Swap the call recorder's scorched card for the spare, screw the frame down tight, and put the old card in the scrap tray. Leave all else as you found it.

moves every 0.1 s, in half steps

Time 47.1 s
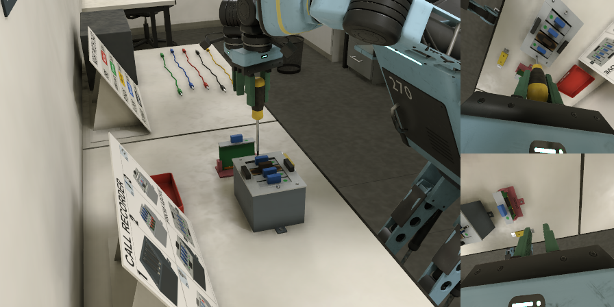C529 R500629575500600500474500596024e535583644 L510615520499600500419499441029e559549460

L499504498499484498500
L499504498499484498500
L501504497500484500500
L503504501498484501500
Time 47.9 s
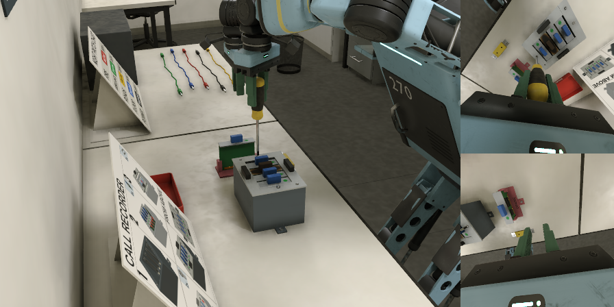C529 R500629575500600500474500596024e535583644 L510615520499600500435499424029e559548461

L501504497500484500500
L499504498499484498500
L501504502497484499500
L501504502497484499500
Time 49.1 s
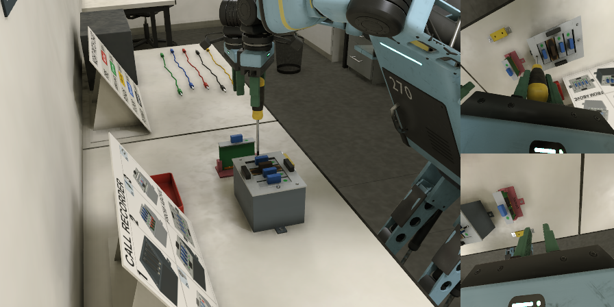C529 R500629575500600500474500596024e535583644 L511615520499600499467499406029e560546463

L499504498499484498500
L499504498499484498500
L501504497500484500500
L501504497500484500500
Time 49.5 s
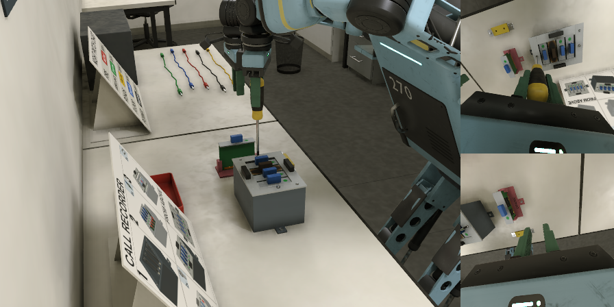C529 R500629575500600500474500596024e535583644 L510615520499600500478500402029e561546463

L501504502497484499500
L501504502497484499500
L499504498499484498500
L502504499500484500500
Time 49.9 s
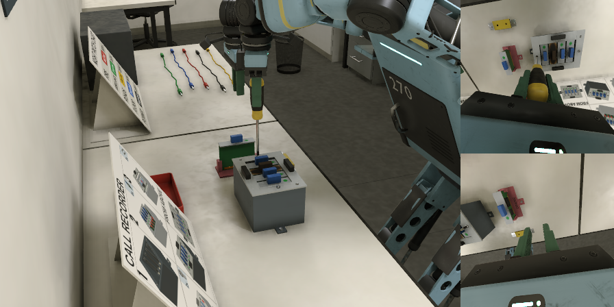C529 R500629575500600500474500596024e535583644 L510615520500600499492499400029e561545464

L502504499500484500500
L500504500499484498500
L500504500499484498500
L499504498499484498500
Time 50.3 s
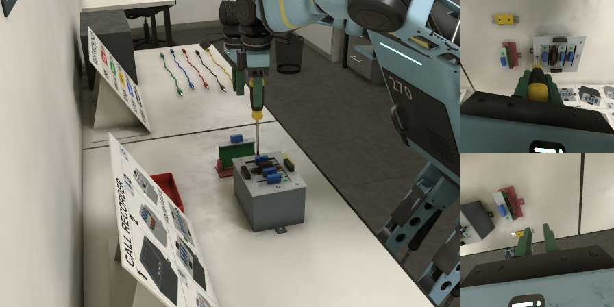C529 R500629575500600500474500596024e535583644 L510615520500600499504499400029e561544464

L504504498500484500500
L504504498500484500500
L500504500499484498500
L498504501498484496500
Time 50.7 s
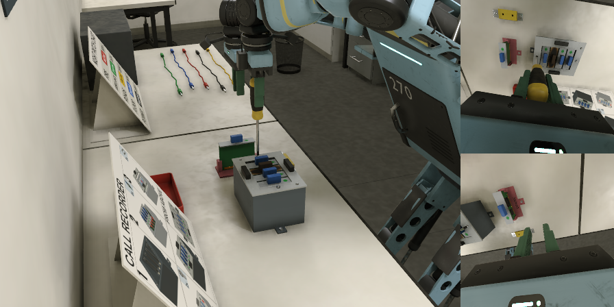C529 R500629575500600500474500596024e535583644 L510615520500600499516499401029e562543464

L501504502497484499500
L504506498500484500500
L504504498500484500500
L500504500499484498500
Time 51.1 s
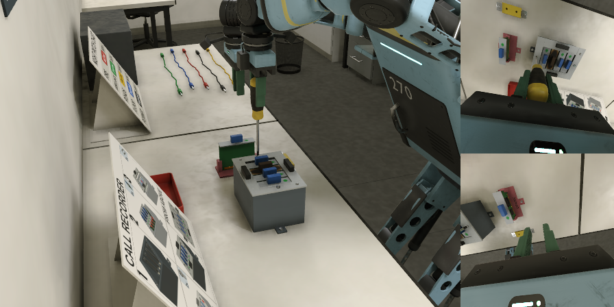C529 R500629575500600500474500596024e535583644 L511615520499600499527500404029e562543465

L500504500499484498500
L500504500499484498500
L500504500499484498500
L500504500499486498500
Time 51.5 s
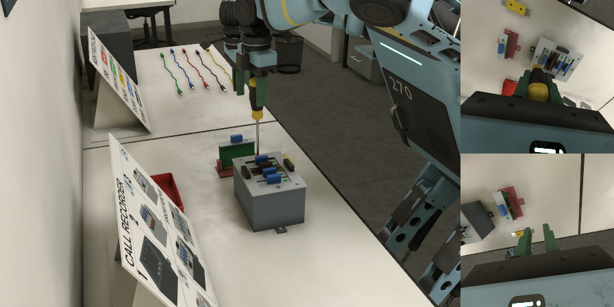C529 R500629575500600500474500596024e535583644 L511615520500600499538499408029e562542466

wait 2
L500500500500500500500
L500498500
L500496500
L500494500
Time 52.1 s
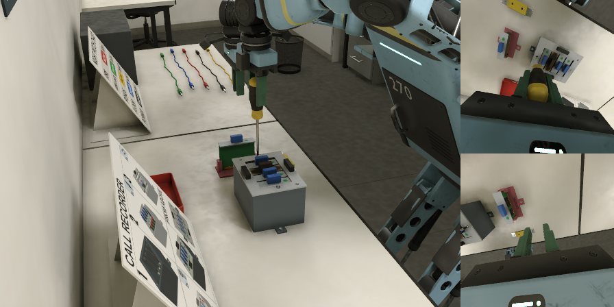C529 R500629575500600500474500596024e535583644 L511614520500600499541499409029e563542466

L498492501
hold
hold
hold
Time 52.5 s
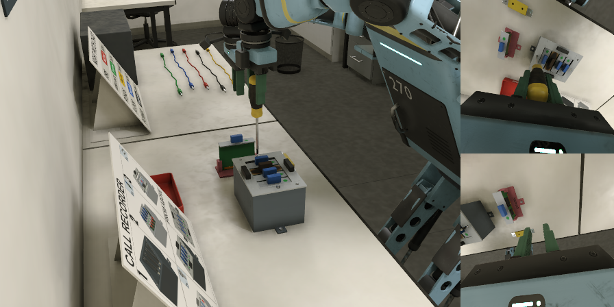C529 R500629575500600500474500596024e535583644 L510613520500600499541499409029e563542467

L504500500501504502500
L504500498501532502500
L499500498500566500500
L498500501499582498500
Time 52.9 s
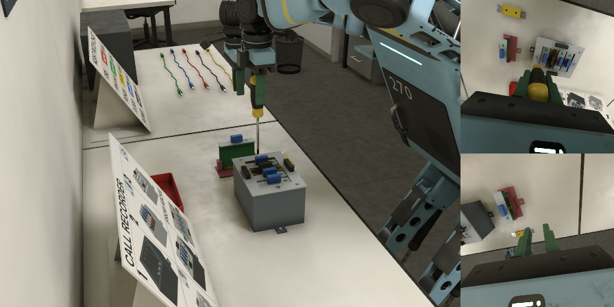C529 R500629575500600500474500596024e535583644 L511613520499600499517499401029e562543465

L498500501500586500500
L501500502500586500500
L502500499500584500500e493514488
L500500500500584500500
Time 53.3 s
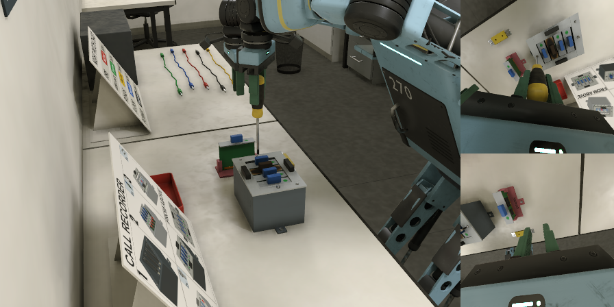C529 R500629575500600500474500596024e535582644 L510613520499600499454499411029e560547462

L500500500500586500500
L500500500500584500500
L500500500500584500500
L500500500500586500500
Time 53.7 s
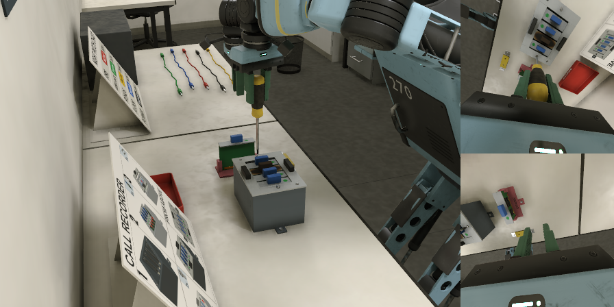C529 R500629575500600500474500596024e535582644 L510613520499600500409499458029e558552459

L501500502500586500500e495514493
L502498499500586500500
L502498499500586500500
L500500500500584500500
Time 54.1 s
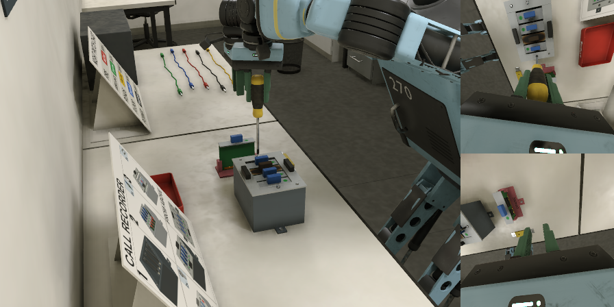C529 R500629575500600500474500596024e535583644 L511613521499600501402499522029e556556457

L498500501499582498500
L499500498500552500500
L500500500500518500500
hold
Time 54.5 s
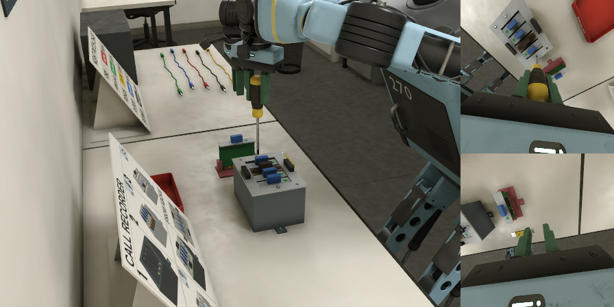C529 R500629575500600500474500596024e535583644 L511613521499600501419499558029e555558456

hold
hold
hold
L500502500
L500504500
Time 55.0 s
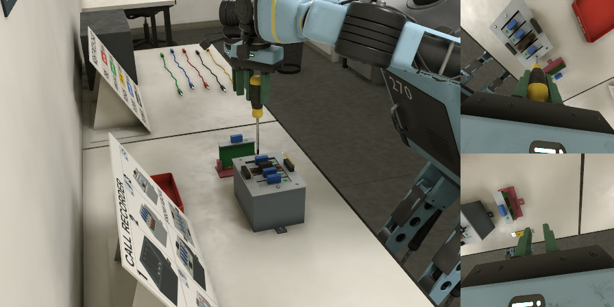C529 R500629575500600500474500596024e535583644 L511613521500600501419499558029e555558457

L500506500
L500506500
L500506500
L500506500
hold
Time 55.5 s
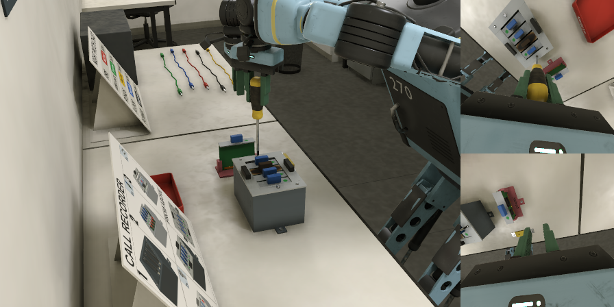C529 R500629575500600500474500596024e535583644 L511614521500600501419499558029e555559456

hold
hold
hold
L500504500
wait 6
L500498500
L500496500
L500494500
L500494500
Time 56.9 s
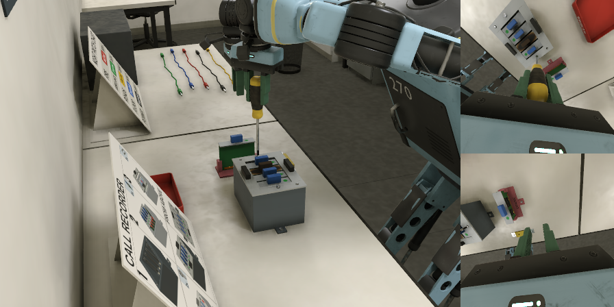C529 R500629575500600500474500596024e535583644 L511614521500600501419499558029e555559456

L500494500
hold
hold
hold
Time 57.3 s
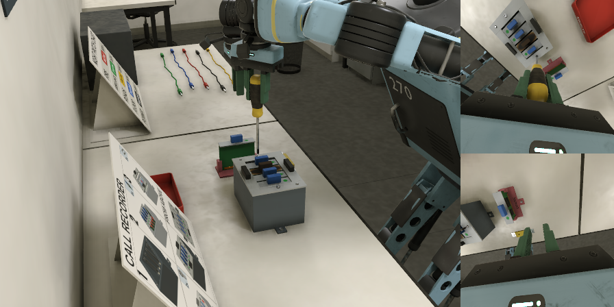C529 R500629575500600500474500596024e535583644 L511613521500600501419499558029e555558457

L500500500500514500500
L500500500500546500500
L500500500500570500500
L500500500500576500500
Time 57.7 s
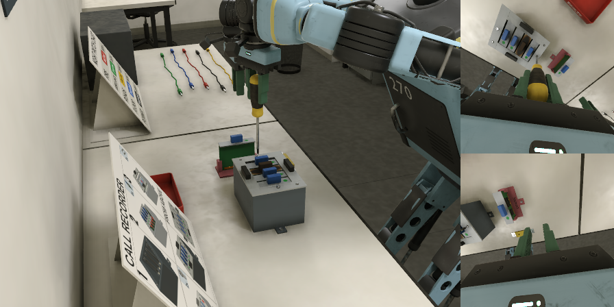C529 R500629575500600500474500596024e535583644 L511613521500600501446499584029e555560456

L500500500500562500500
L500498500500532500500
hold
L500500500
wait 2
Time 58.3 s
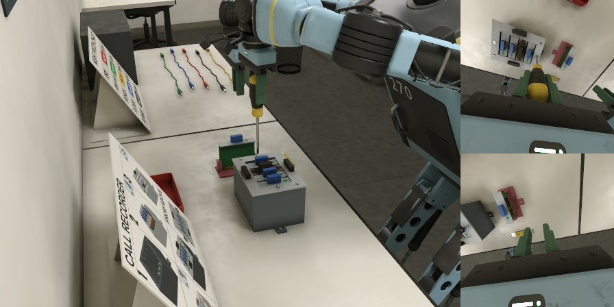C529 R500629575500600500474500596024e535583644 L511613521500600501465499594029e554562456

L500502500
L500504500
L500504500
L500504500
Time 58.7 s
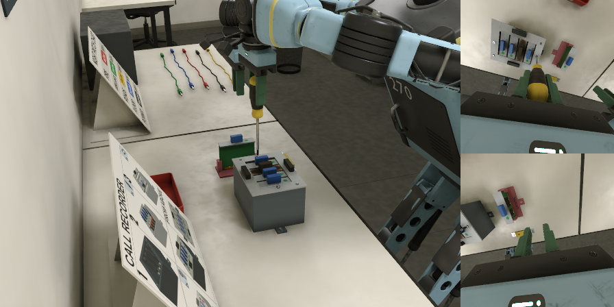C529 R500629575500600500474500596024e535583644 L511614521500600501465499594029e554562456

L500506500
L500506500
L500506500
L500506500
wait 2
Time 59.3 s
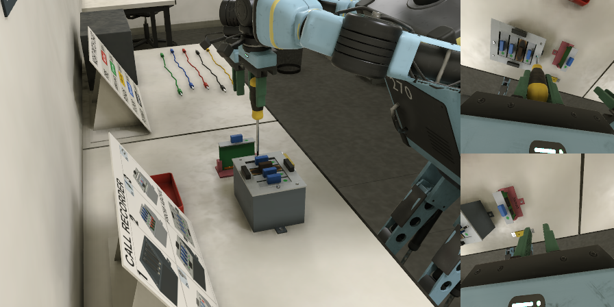C529 R500629575500600500474500596024e535583644 L511615521500600501465499594029e554563456

hold
L500504500
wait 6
L500506500
hold
hold
hold
L500504500
hold
hold
hold
hold
L500506500
hold
hold
L500504500
hold
hold
hold
L500506500
L500510500
hold
L500512500
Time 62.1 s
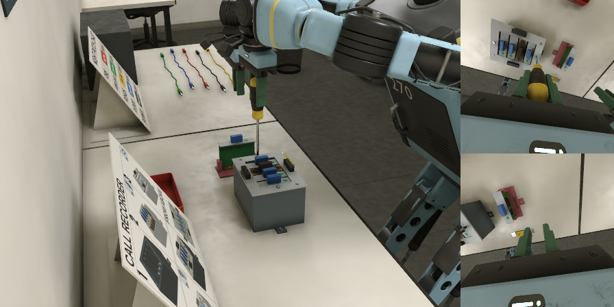C529 R500629575500600500474500596024e535583644 L511615521500600501465499594029e554563456

L500512500500494500500
L500514500500480500500
L500512500500468500500
L500512500500464500500
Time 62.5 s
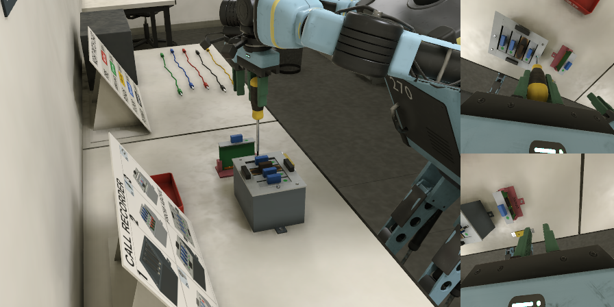C529 R500629575500600500474500596024e535583644 L511615521499600501450499586029e554562456

L500514500500464500500
L500514500500464500500
L496512502499464498500
L497512499501464497500
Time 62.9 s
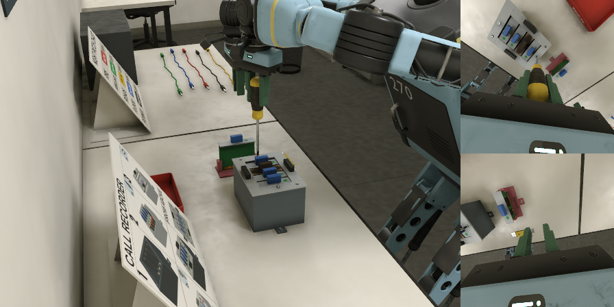C529 R500629575500600500474500596024e535583644 L511615521500600501428499570029e554561456

L500512500500464500500
L500514500500466500500
L500512500500466500500
L500512500500464500500
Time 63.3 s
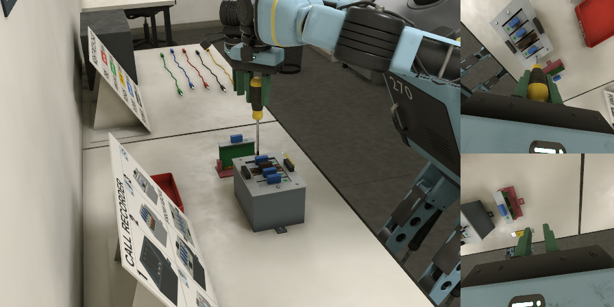C529 R500629575500600500474500596024e535583644 L511615521499600501414499551029e555560456

L500512500500464500500
L500514500500464500500
L500514500500464500500
L500512500500464500500
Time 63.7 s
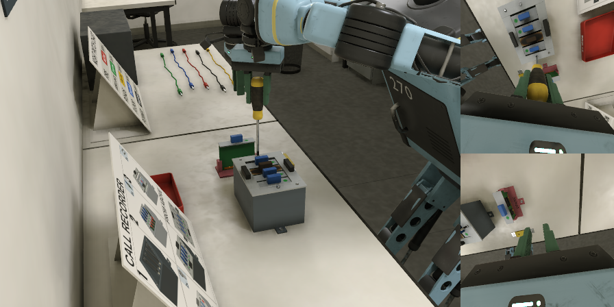C529 R500629575500600500474500596024e535583644 L511615521499600501404499526029e555559456

L500512500500466500500
L500514500500466500500
L500514500500464500500
L498512501499464498500
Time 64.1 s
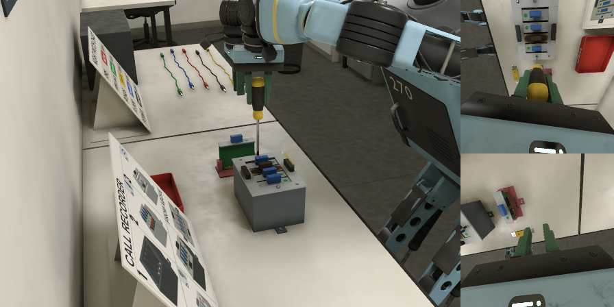C529 R500629575500600500474500596024e535583644 L511615521498600500400498497029e555558456

L498512501499464498500
L500514500500464500500
L500514500500464500500
L500514500500464500500
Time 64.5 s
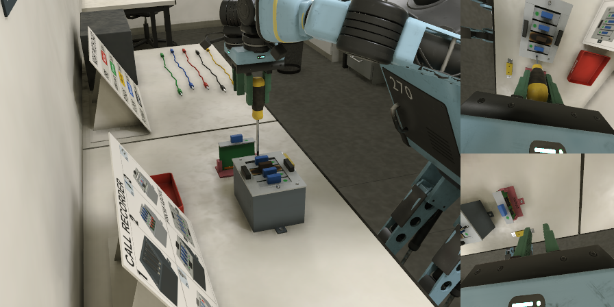C529 R500629575500600500474500596024e535583644 L510615520499600500405499470029e556557457

L500512500500464500500
L500514500500466500500
L500514500500466500500
L500512500500464500500
